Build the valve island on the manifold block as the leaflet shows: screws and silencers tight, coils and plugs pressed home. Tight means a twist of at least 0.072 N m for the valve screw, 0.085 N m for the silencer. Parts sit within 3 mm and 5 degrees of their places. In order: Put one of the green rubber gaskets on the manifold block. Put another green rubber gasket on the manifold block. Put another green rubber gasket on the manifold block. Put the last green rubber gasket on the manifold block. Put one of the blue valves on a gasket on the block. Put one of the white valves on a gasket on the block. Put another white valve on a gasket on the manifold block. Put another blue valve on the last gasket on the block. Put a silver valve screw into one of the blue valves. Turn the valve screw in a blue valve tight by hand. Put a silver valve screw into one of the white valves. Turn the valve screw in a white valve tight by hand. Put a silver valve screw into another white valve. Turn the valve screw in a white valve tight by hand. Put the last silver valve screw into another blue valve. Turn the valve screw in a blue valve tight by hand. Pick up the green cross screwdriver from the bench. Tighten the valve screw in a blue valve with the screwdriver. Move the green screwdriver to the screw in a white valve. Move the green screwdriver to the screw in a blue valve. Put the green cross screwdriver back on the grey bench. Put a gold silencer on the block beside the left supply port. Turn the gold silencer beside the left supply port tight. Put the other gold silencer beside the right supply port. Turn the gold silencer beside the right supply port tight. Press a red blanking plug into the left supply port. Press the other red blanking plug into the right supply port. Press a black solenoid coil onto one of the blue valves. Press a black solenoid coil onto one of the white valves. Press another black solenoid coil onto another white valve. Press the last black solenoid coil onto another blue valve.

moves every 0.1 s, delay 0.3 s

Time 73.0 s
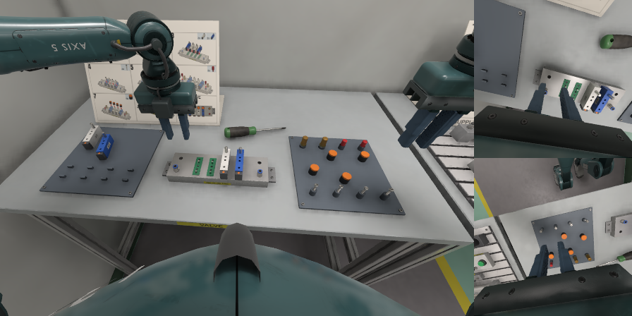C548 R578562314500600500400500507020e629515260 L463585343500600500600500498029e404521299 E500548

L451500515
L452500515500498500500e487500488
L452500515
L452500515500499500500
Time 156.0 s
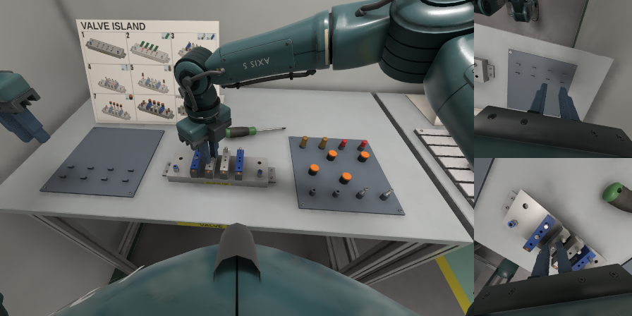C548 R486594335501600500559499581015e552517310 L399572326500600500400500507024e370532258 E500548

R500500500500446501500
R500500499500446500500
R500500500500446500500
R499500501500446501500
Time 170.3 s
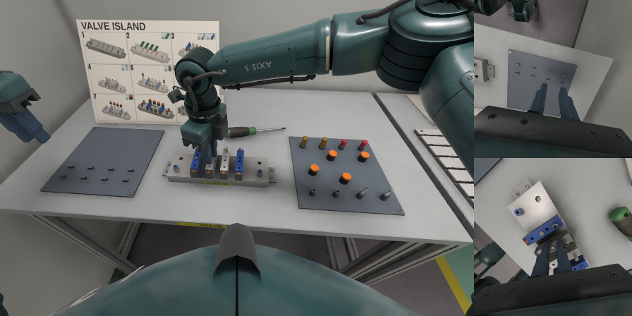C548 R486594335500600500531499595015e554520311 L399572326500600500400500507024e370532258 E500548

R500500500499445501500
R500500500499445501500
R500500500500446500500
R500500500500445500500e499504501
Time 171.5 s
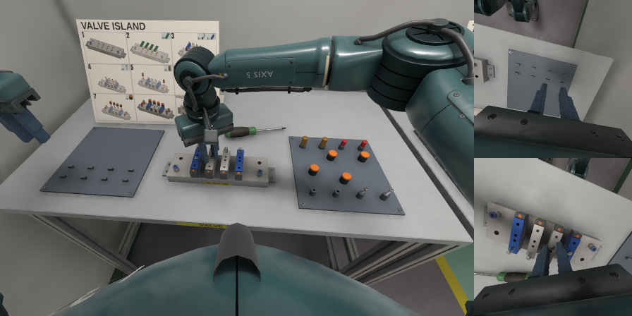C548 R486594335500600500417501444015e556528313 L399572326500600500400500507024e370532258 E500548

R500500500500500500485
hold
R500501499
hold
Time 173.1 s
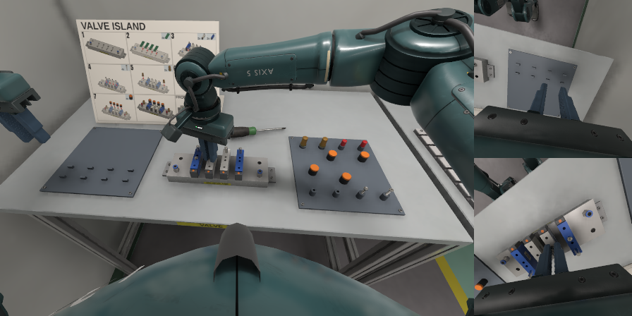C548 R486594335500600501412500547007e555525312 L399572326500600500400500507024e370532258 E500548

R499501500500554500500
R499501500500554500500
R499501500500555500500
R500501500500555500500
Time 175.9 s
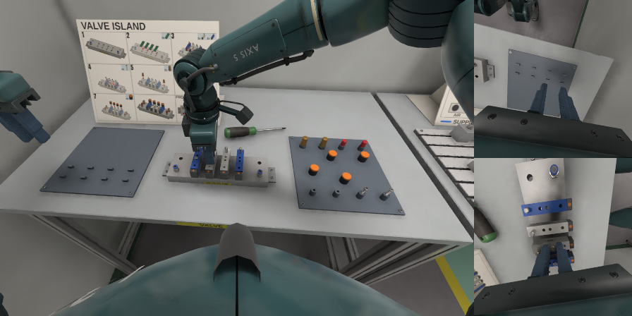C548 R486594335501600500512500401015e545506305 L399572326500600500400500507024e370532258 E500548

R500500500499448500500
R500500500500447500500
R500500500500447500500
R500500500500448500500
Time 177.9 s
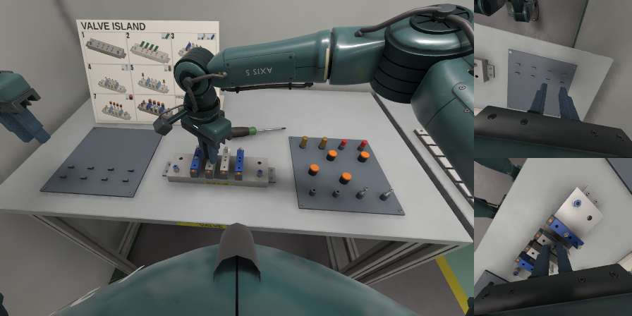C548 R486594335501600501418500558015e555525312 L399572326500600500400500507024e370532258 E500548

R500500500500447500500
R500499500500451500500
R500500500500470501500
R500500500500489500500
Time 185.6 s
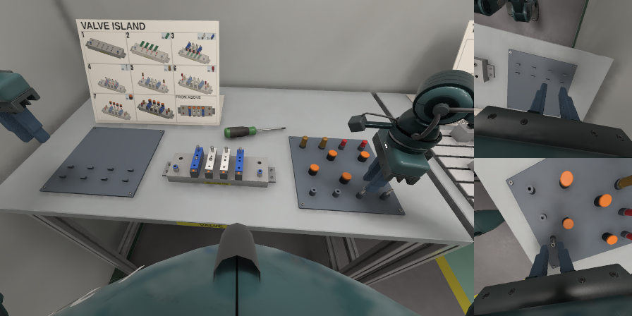C548 R576594315500600501523499597019e630526265 L399572326500600500400500507024e370532258 E500548

R500507500
R500504501
hold
R500500500
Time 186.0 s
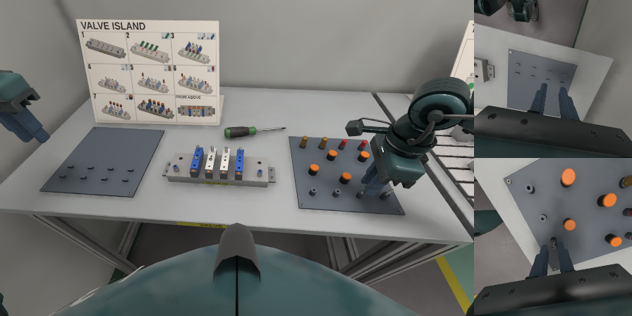C548 R575597314500600501524499597019e629526266 L399572326500600500400500507024e370532258 E500548

R500500500499500500481
hold
R500500500
hold
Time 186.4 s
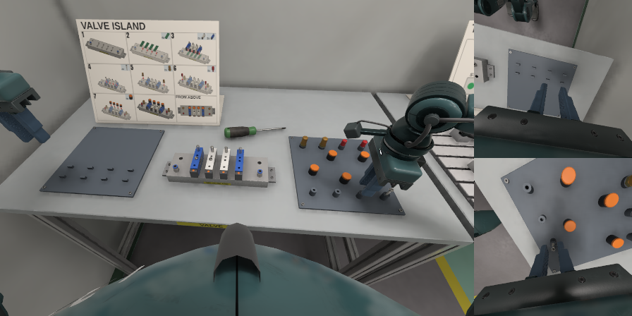C548 R575598315500600501524499597019e629527266 L399572326500600500400500507024e370532258 E500548

hold
hold
R500489500
R499477500
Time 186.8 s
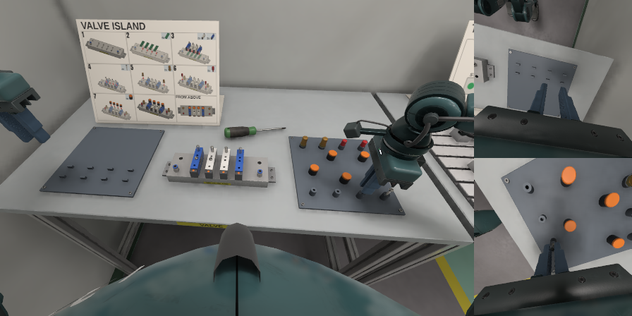C548 R575598315500600500524500597008e629527266 L399572326500600500400500507024e370532258 E500548

R492467502500496500500
R483463504500492500500e492481510
R469468507500491499500
R457477510500491499500
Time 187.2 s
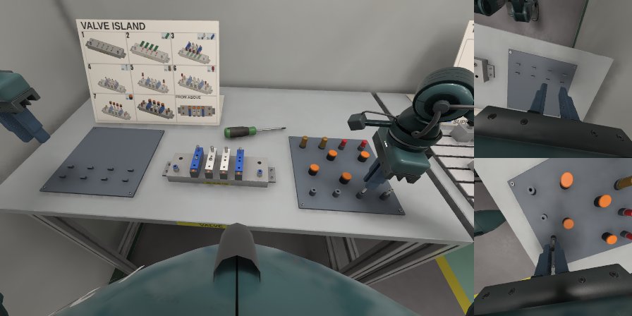C548 R575592315500600500523500597008e629526265 L399572327500600500400500507024e370532258 E500548

R451488512500492500500
R448495512500493501500e465483538
R447499512500493501500e461485537
R447499513500492501500e459489535
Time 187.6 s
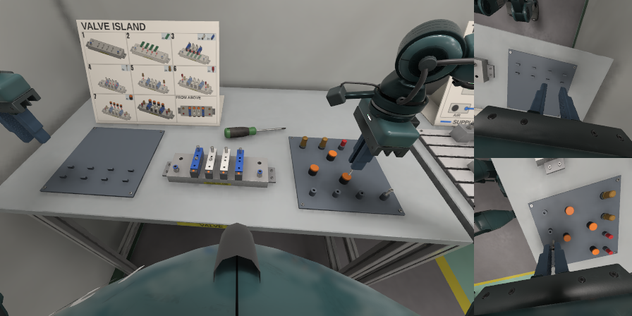C548 R560580318501600500510500600008e622517275 L399573326500600500400500507024e370532258 E500548

R448500512500492501500e457493532
R448501512500493501500
R447501512501493501500
R448500512501493501500
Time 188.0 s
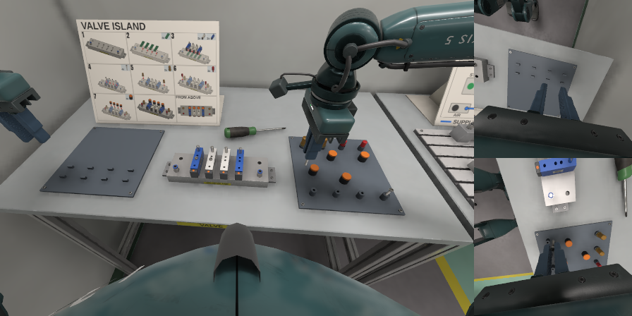C548 R537579324501600500498500600008e605510291 L399572327500600500400500507024e370532258 E500548

R448501512500494500500
R449502513500495500500
R453505512500494501500e455505512
R461507509501493501500
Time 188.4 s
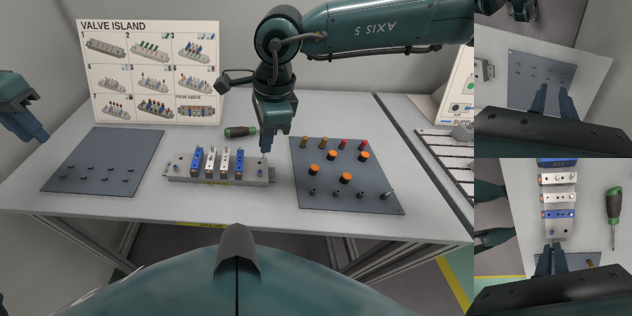C548 R514578329501600500488500599008e585510303 L399572326500600500400500507024e370532258 E500548

R477510506501494500500
R492511503501496500500
R499508501
hold
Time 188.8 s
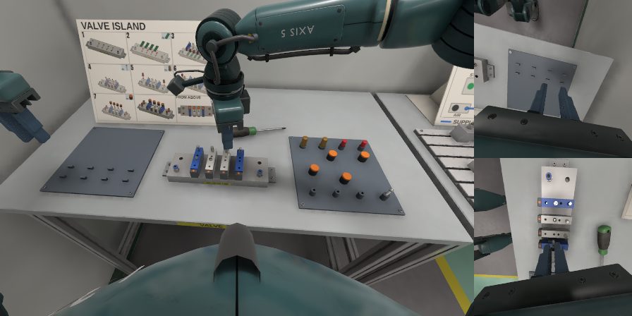C548 R495581334501600500479500598008e565512309 L399572327500600500400500507024e370532258 E500548

hold
hold
hold
R500502500
R500504499
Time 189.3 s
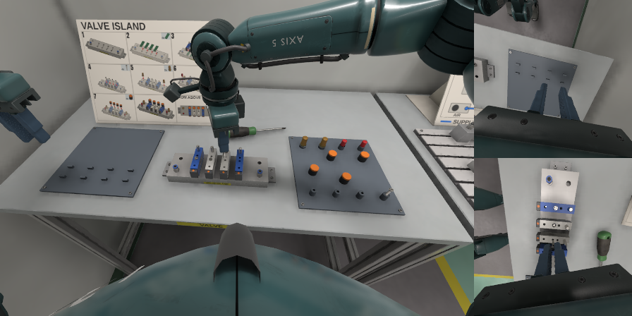C548 R495584334501600501476499597008e563514310 L399572326500600500400500507024e370532258 E500548

R500505499
R500505500
R500506500
R500506500
R500505500
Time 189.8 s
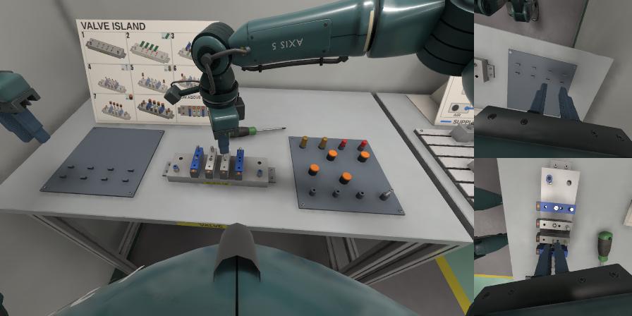C548 R495585334501600501476499597008e563515310 L399572326500600500400500507024e370532258 E500548

R500505500
R500505500
R500505500
R500505500
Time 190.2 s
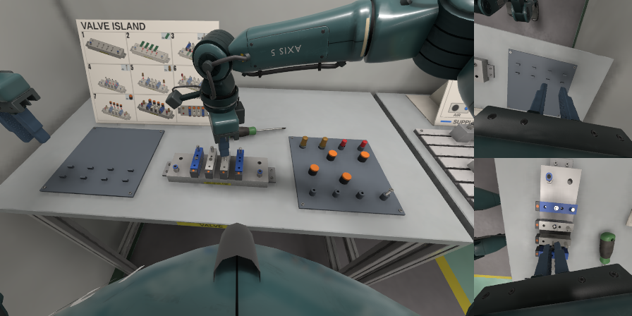C548 R495587334501600501476500597008e562516310 L399572326500600500400500507024e370532258 E500548

R501505500
R501505500
R500506500
R500506500
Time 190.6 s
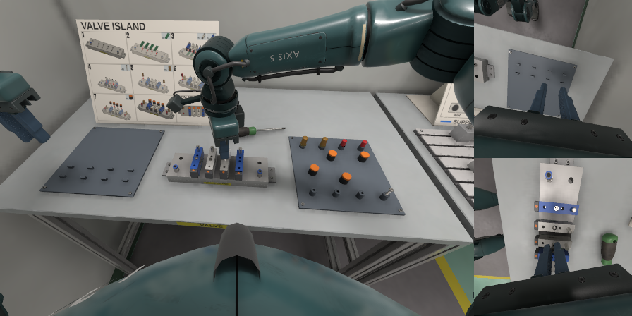C548 R494590334501600501476499597008e562517310 L399572326500600500400500507024e370532258 E500548

R500505500
R500504500
R500504500
R500503500
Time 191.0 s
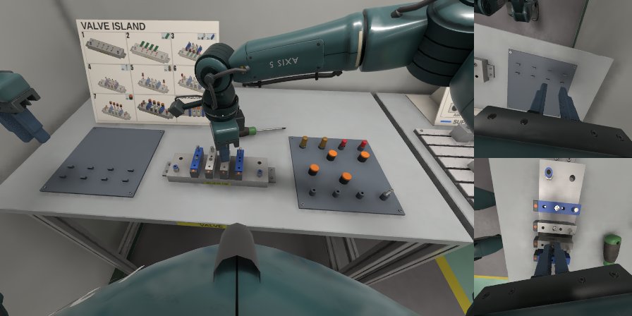C548 R495592334501600501476500597008e562518311 L399572326500600500400500507024e370532258 E500548

R500500500
hold
hold
hold
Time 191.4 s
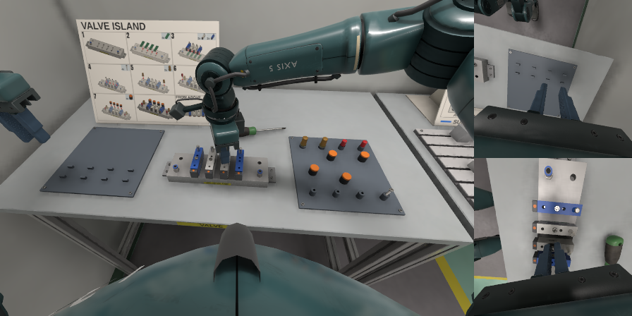C548 R495594334501600501476499597008e562519311 L399572327500600500400500507024e370532258 E500548

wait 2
R500500500500520500500
R500500500500541500500
R500500500500549500500
R500500500500550500500
R500500500500549500500
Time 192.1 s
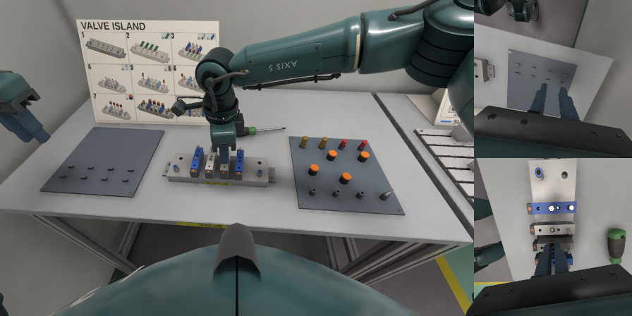C548 R495594334501600501497499600008e562519311 L399572326500600500400500507024e370532258 E500548

R500500499500549500500e496489497
R500500499500549500500
R500500499500550499500
R500500499500550499500
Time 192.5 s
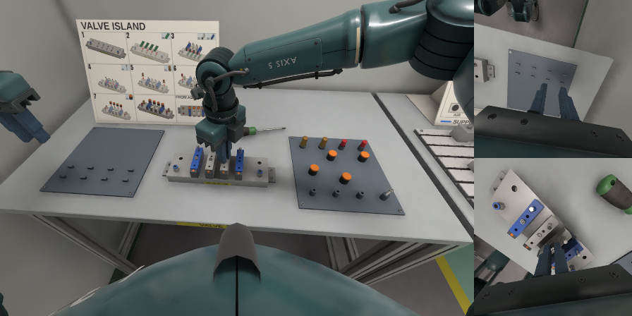C548 R495594334500600500566500575008e561516310 L399572326500600500400500507024e370532258 E500548

R500500499500549500500
R500500499500549500500
R500500499500550499500e490488495
R499500499500550500500
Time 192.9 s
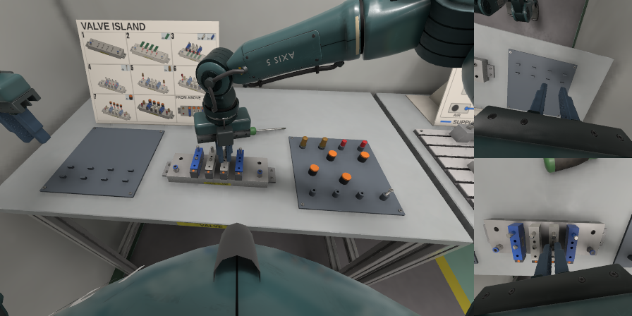C548 R495594334500600500600499510008e559512309 L399573326500600500400500507024e370532258 E500548

R499500499500550500500
R499500499500549500500
R499500499500549500500
R499500499500549500500
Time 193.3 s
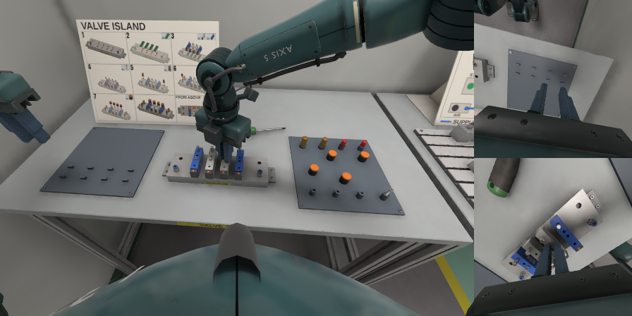C548 R495594334500600501579500439008e556507307 L399572326500600500400500507024e370532258 E500548

R499500500500546500500
R499500500500529500500
hold
hold
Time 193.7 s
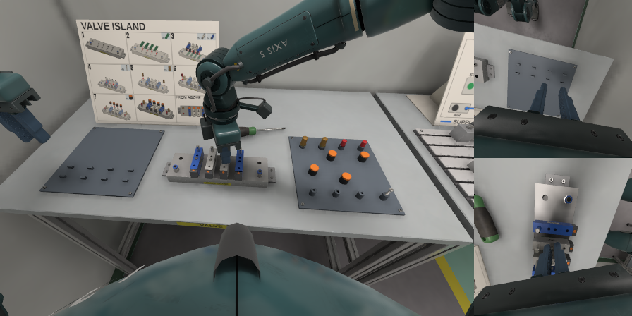C548 R495594334500600500517500401008e552502304 L399572326500600500400500507024e370532258 E500548

R499500500500500500500
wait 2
R499500500500477500510
R499500500500455500507
R499500500499447501500
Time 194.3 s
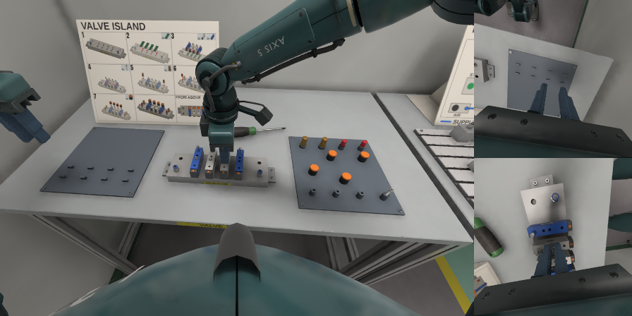C548 R495594334501600500499500400008e550500303 L399572326500600500400500507024e370532258 E500548

R499500500499446501500
R499500500500446501500
R500500500500446500500
R500500500500446500500e506509504
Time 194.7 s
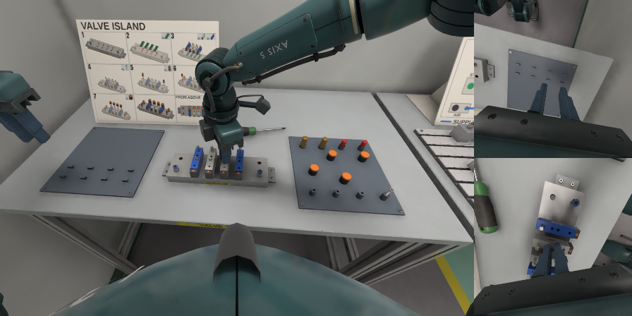C548 R495594334501600500549500413008e554504305 L399572326500600500400500507024e370532258 E500548

R500500500500447500500
R500500500500447500500
R500500500500447501500
R500500500500447501500
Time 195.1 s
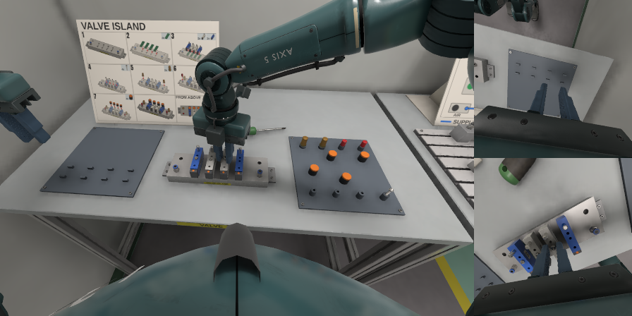C548 R495594334501600500597500476015e557509308 L399572326500600500400500507024e370532258 E500548

R500500500500448500500
R500500500500447500500
R500500500500447500500e502507502
R500500500500447500500
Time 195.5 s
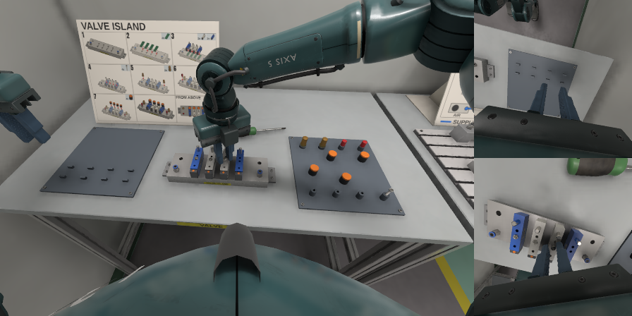C548 R495594334500600501585500553015e560514310 L399573326500600500400500507024e370532258 E500548

R500500500500447500500
R500500500499447500500
R500500500500447500500
R500500500500447501500e502505501
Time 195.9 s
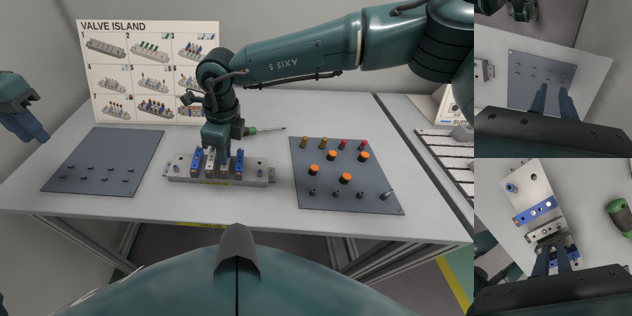C548 R495594334501600501521499598015e562517311 L399572326500600500400500507024e370532258 E500548

R500500500500447500500
R500500500500448500500
R500500500499447500500
R500501500500447500500
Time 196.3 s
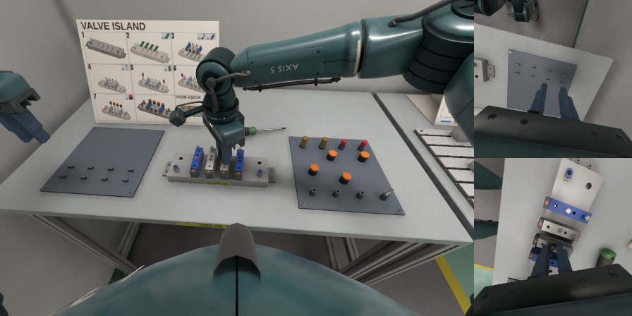C548 R495594334500600500444500583015e563521311 L399572326500600500400500507024e370532258 E500548

R500500500500447500500
R500500500500447500500e500504501
R500500500500448500500
R500500500500448500500
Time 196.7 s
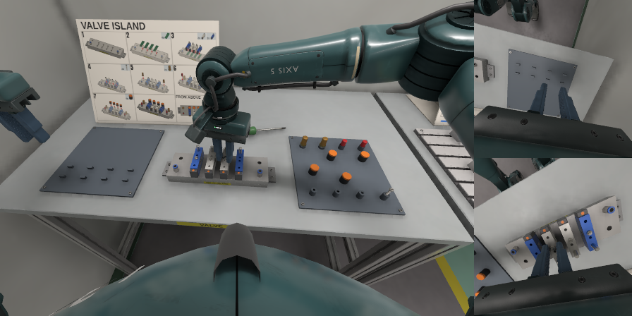C548 R495593334501600501402500518015e564524312 L399572326500600500400500507024e370532258 E500548

R500500500500450500500
R500500500500469500500
R500500500499489500500
R500500500
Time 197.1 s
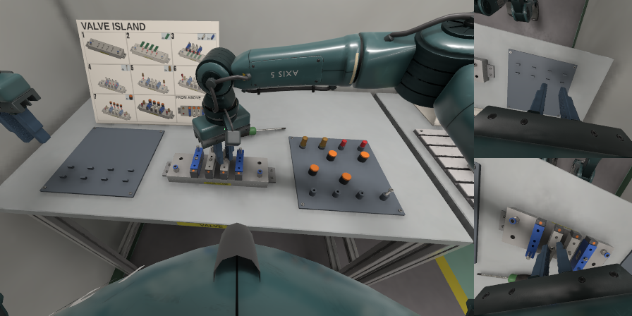C548 R495594334501600501419501442015e564527312 L399573327500600500400500507024e370532258 E500548

R500500500500500500485
hold
hold
R500500500
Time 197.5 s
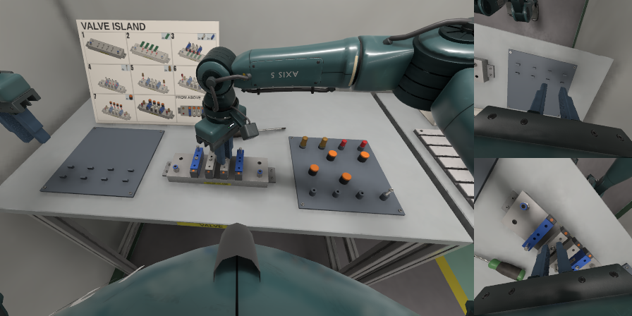C548 R495594334501600500438500421015e565528312 L399573326500600500400500507024e370532258 E500548

R500500500500504500500
R500500500500523500500e500495499
R500500500500544500500
R500500500500553500500
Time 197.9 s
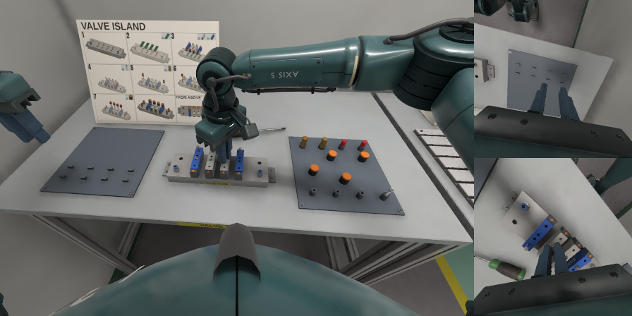C548 R495594334501600500438501421008e565528312 L399572326500600500400500507024e370532258 E500548

R500500500500554500500
R500500500500555500500
R500500500500555499500e498493499
R500500500500554499500
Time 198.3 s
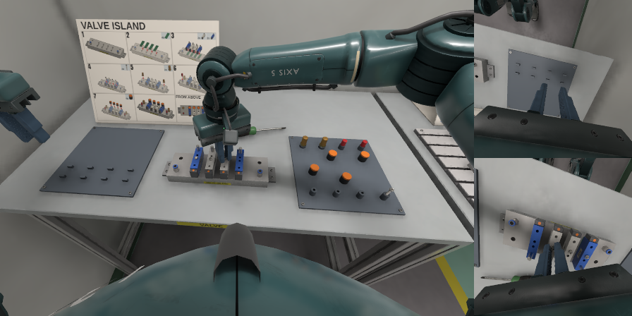C548 R495593334500600500406500465008e564526312 L399572326500600500400500507024e370532258 E500548

R500500500500555500500
R500500500500554500500e498491498
R500500500500555499500
R500500500500555499500
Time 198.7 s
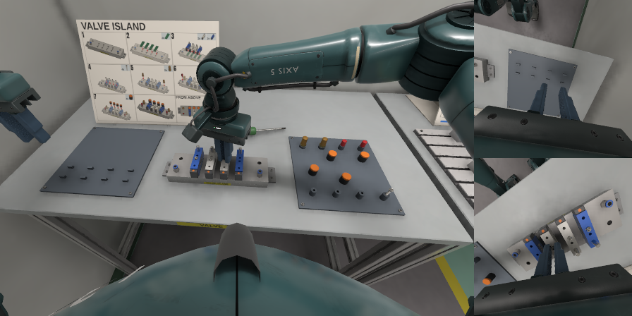C548 R495594334501600500411501546008e564523312 L399572327500600500400500507024e370532258 E500548

R500500500500554500500
R500500500501554500500
R500500500501555499500
R500500500500555499500e495489497
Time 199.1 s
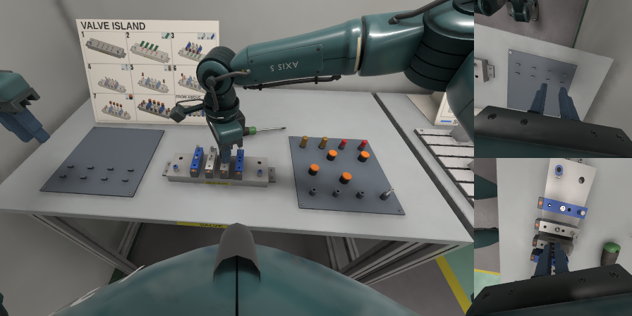C548 R495593334501600500474500596008e563520311 L399572326500600500400500507024e370532258 E500548

R500500500500555500500
R500500501500555500500
R500500501500554500500
R500500501501554499500
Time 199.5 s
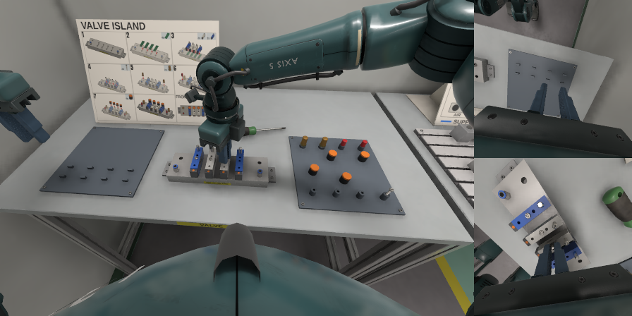C548 R495593334501600500553500585008e561516310 L399572327500600500400500507024e370532258 E500548

R500500501501555499500
R500500501500555500500e492486495
R500500501500555500500
R500500501501555499500
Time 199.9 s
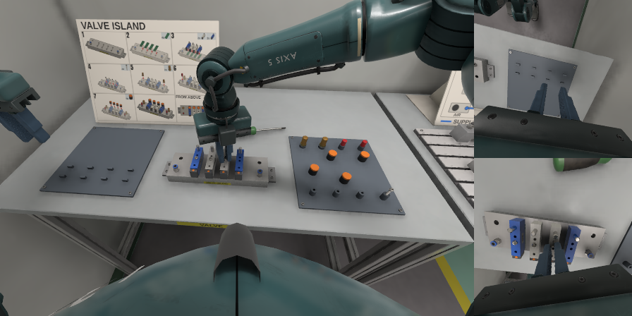C548 R495593334500600500598500519008e559512309 L399572327500600500400500507024e370532258 E500548

R501500501501554499500
R501501501500554499500
R501501501500555499500
R501501501500555499500
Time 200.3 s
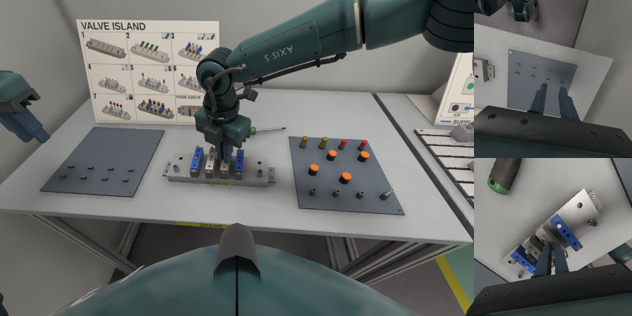C548 R495594334500600500580500440008e556506307 L399572327500600500400500507024e370532258 E500548

R501501501500551500500
R501501501501531499500
R501501501501511499500
hold
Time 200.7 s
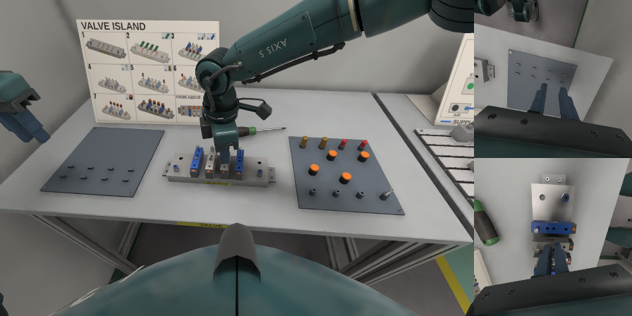C548 R495593334500600500510500400008e552502304 L399572327500600500400500507024e370532258 E500548

R501501501500500500500
R501500501500496500510
R501500501500477500507
R500501500500456500500
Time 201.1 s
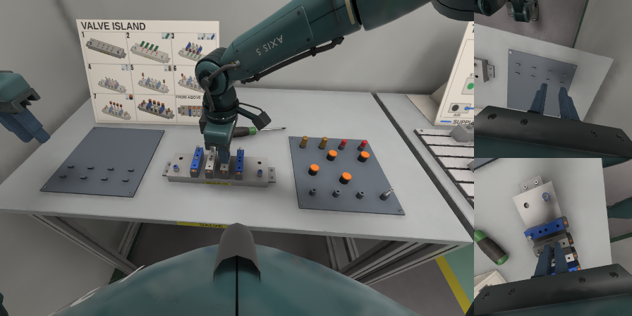C548 R495593334501600500482500402008e550500303 L399572327500600500400500507024e370532258 E500548

R500500499500447500500
R500500499500445500500
R500500500500445500500
R500500500499446500500
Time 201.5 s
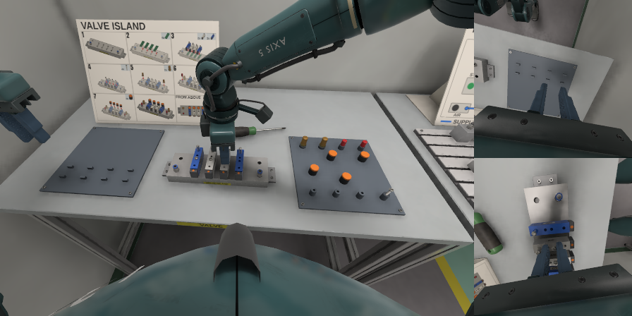C548 R495594334501600500515500401015e552502304 L399572326500600500400500507024e370532258 E500548

R500500500499446500500
R499500500500445500500
R500500500500446501500
R500500500500446501500e506508503
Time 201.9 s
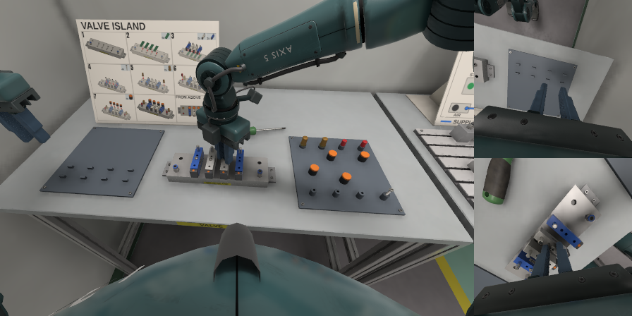C548 R495593334501600500583500444015e557508307 L399572326500600500400500507024e370532258 E500548

R500501500500445500500
R500500500500445500500
R500500500500446500500
R500500500500446500500
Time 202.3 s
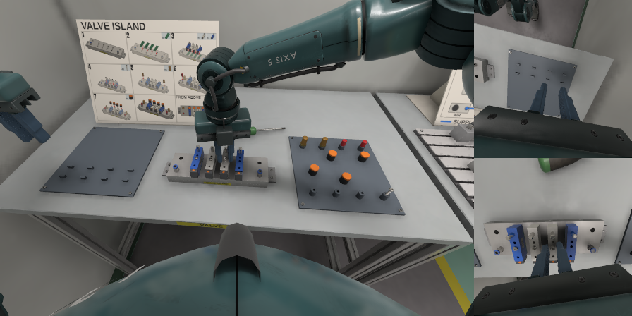C548 R495594334500600500597500523015e560512309 L399572326500600500400500507024e370532258 E500548

R499500499499445500500
R500500500499446500500e502508502
R500500500500446501500
R500500500500446501500
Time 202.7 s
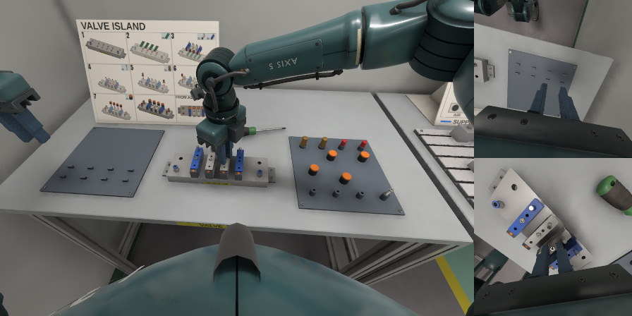C548 R495594334501600501549499587015e561517310 L399572326500600500400500507024e370532258 E500548

R500500500500446500500
R500500500500445500500e501505501
R500500500500445500500
R500500500500445500500
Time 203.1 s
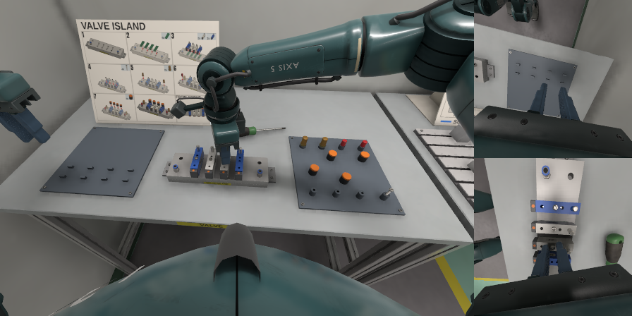C548 R495594334500600500469500595015e563521311 L399572326500600500400500507024e370532258 E500548

R500500500499446500500
R500500500499446500500
R500500500500445501500e500503501
R500500500500446501500
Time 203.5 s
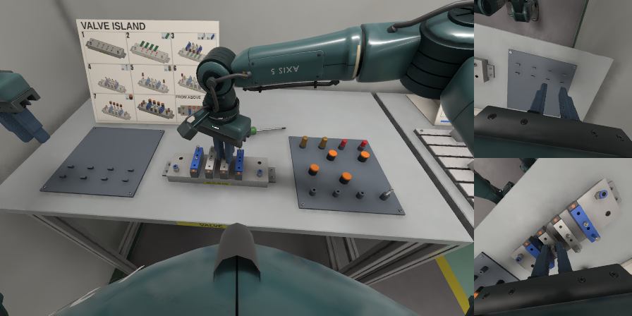C548 R495594334501600501409500541015e564523312 L399572326500600500400500507024e370532258 E500548

R500500500500446500500
R500501500500449500500
R500500500500468500500
hold
